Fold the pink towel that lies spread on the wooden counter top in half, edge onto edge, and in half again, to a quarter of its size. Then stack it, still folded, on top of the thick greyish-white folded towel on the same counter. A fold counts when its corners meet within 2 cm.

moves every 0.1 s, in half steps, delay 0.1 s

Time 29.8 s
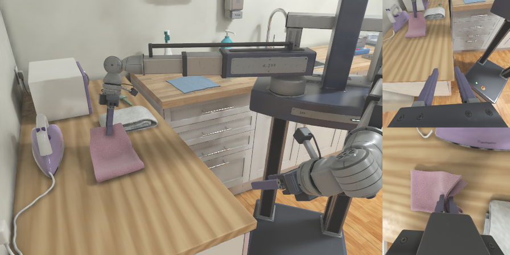C528 R424626479487595470457522588010e457567500 L541606386462562568587500548040e580567364

L502496500
hold
hold
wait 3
R504492498492500499500
R505486493484502500500
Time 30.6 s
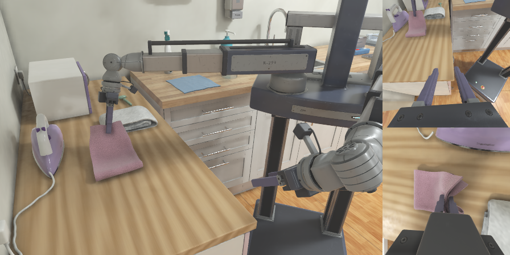C528 R424626479488594469457523587010e457566500 L541606386462563568587500548040e580566364

R507474491471504495500
R507464489461506493500
R507452491452508488500
R507444491450512482500
R505438493451514478500
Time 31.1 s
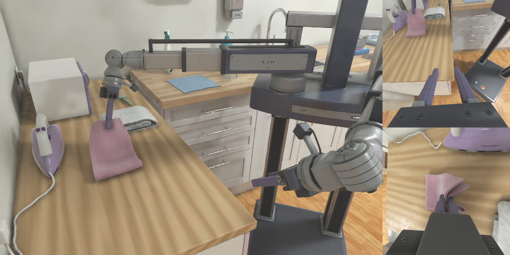C528 R425619477491584446463547580009e455566513 L541606386462563568587500548040e580566364

R504434498453516475500
R502432502455518475500
R499430506457524477500
R494432517460530483500
R489434529462536488500
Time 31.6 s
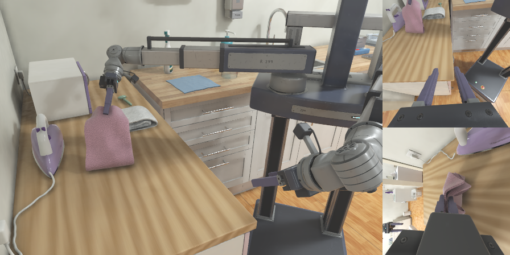C528 R424605478493560421487578561009e454566526 L541606386462563568587500548040e580566364

R483440542467542496500
R480444549472546499500
R478450553474548503500
R475454557479550507500
R473460562483552506500
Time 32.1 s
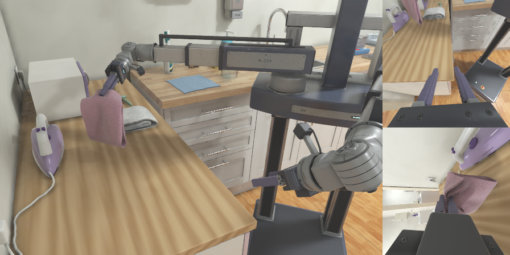C528 R420592489465541416507591541009e468566537 L541606386462563568587500548040e580566364

R471468564487554506500
R472476566490554503500
R470482570492554503500
R470486572494554501500
R469488576494554501500
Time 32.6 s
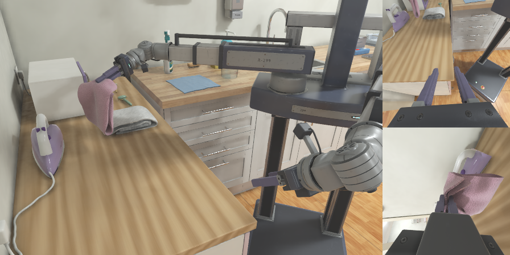C528 R412587505430532436518594527009e481566539 L541606386462563568587500548040e580566364

R468490574496552502500
R468492572498550502500
R472494566500544502500
R477494557500538502500
R481496547500530502500
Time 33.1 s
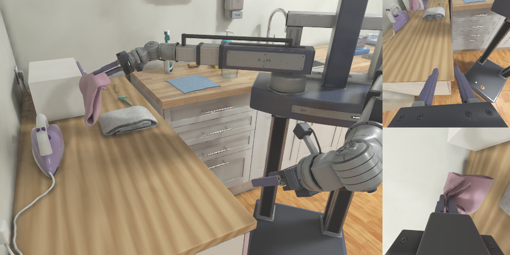C528 R404585523410530470526595516009e485566536 L541606386462563568587500548040e580566364

R486496536500524500500
R491496525500518500500
R496496517500512500500
hold
hold
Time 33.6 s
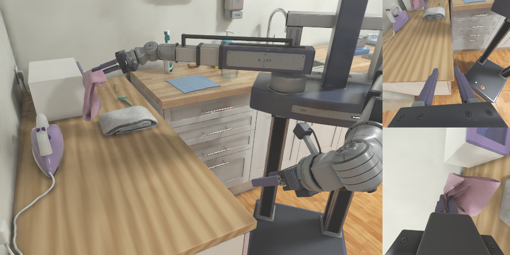C528 R401585529406530482528595513009e485566535 L541606386462563568587500548040e580566364

R502496500
hold
hold
hold
hold
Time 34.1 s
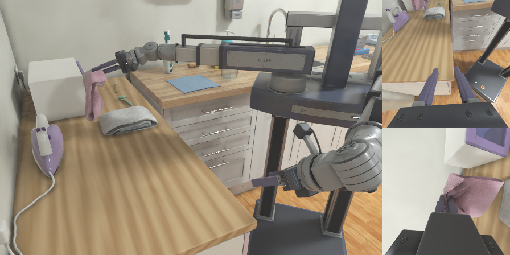C528 R401585529406530482528595513009e485566535 L541606386462563568587500548040e580566364

hold
hold
hold
hold
hold
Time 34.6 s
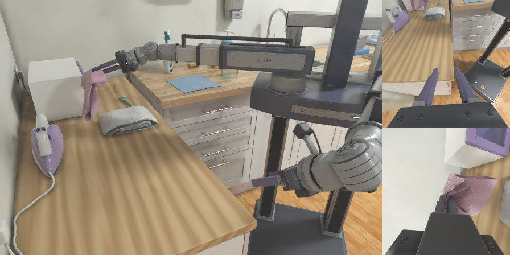C528 R401585529406530482528595513009e485566535 L541606386462563568587500548040e580566364

hold
hold
hold
hold
hold
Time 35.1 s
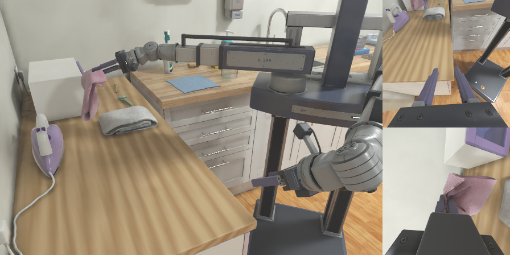C528 R401585529406530482528595513009e485566535 L541606386462563568587500548040e580566364

hold
hold
hold
hold
hold
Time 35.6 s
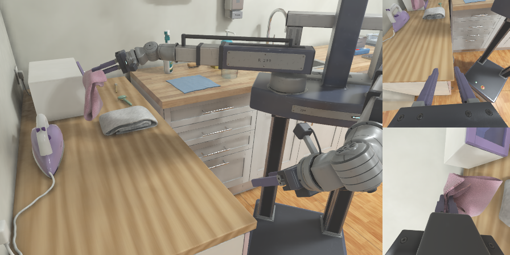C528 R401585529406530482528595513009e485566535 L541606386462563568587500548040e580566364

hold
hold
hold
hold
hold
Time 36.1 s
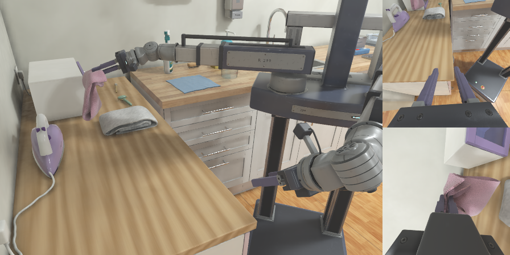C528 R401585529406530482528595513009e485566535 L541606386462563568587500548040e580566364

hold
hold
hold
hold
hold
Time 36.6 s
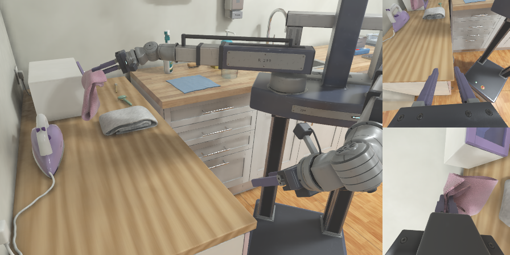C528 R401585529406530482528595513009e485566535 L541606386462563568587500548040e580566364

hold
hold
hold
hold
hold
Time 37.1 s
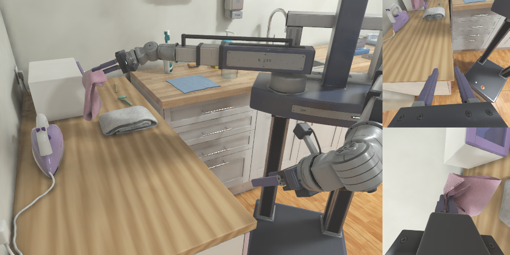C528 R401585529406530482528595513009e485566535 L541606386462563568587500548040e580566364

hold
hold
hold
hold
hold
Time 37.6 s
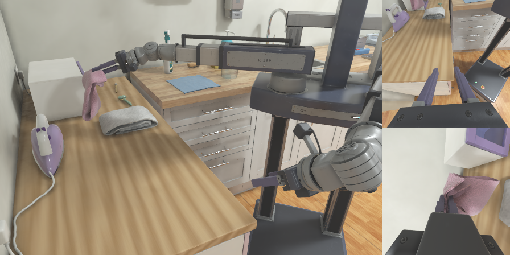C528 R401585529406530482528595513009e485566535 L541606386462563568587500548040e580566364

hold
hold
hold
hold
hold
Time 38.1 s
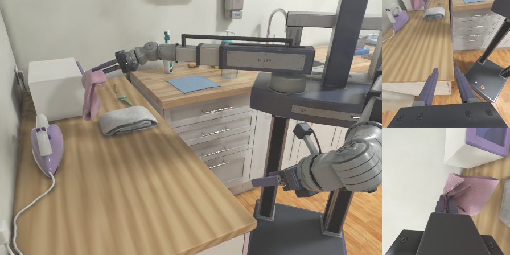C528 R401585529406530482528595513009e485566535 L541606386462563568587500548040e580566364

hold
hold
hold
hold
hold
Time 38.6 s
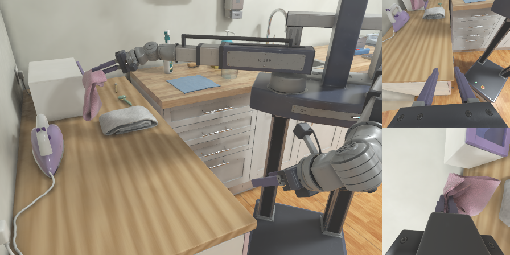C528 R401585529406530482528595513009e485566535 L541606386462563568587500548040e580566364

hold
hold
hold
hold
hold
hold
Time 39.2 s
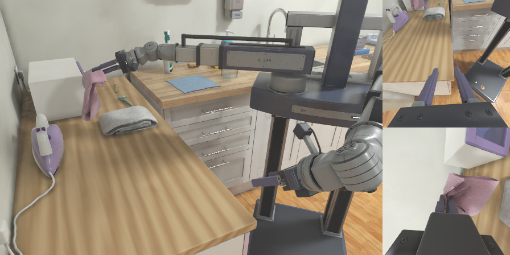C528 R401585529406530482528595513009e485566535 L541606386462563568587500548040e580566364

hold
hold
hold
hold
hold
hold
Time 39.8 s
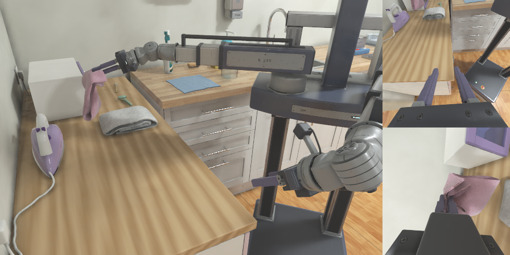C528 R401585529406530482528595513009e485566535 L541606386462563568587500548040e580566364

hold
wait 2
R512508503502502496500
R523520507503502490500
R540542515508502479500
R553560524513500470500
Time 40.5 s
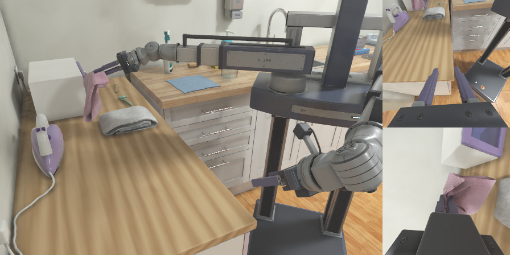C528 R405589531408536483534593515009e487566535 L541606386462563568587500548040e580566364

R564574529518500464500
R566576528519500459500
R564578527519502457500
R560572527519502457500
R555568526519500457500
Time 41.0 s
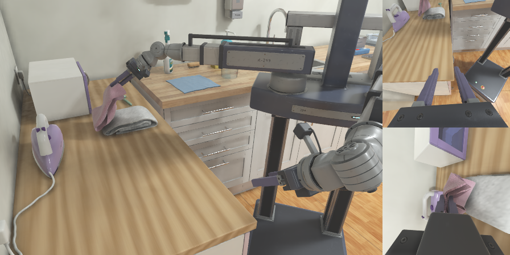C528 R419607537424564491560575527008e491566537 L541606386462563568587500548040e580566364

R551562524519500459500
R547558521519500459500
R542552517519500457500
R538546516519500459500
R538540516519500459500
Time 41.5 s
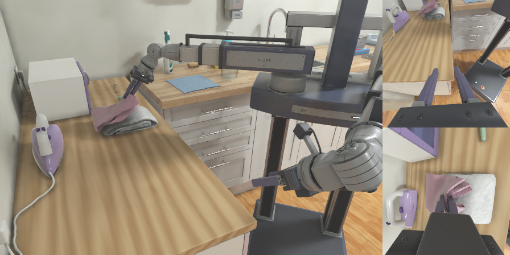C528 R430620542448586502580547537008e487566535 L541606386462563568587500548040e580566364

R540534517519500459500
R542526517519500459500
R540518517520500461500
R536512514518500466500
R528506513515500470500
